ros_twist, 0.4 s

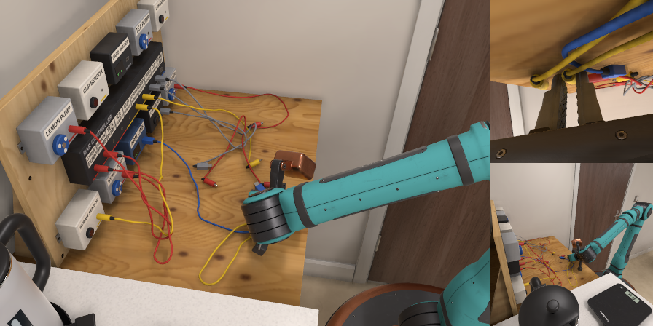R 353 -274 16, -29 -75 -60, 93 -36 0, 12. Camera 555 428 738, -13 -75 -65, -98 18 -1

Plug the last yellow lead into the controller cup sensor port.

twist: {linear: {x: 0.000, y: -0.001, z: 0.064}, angular: {x: 0.00, y: 0.00, z: 0.00}}
gripper: {position: 0.000}
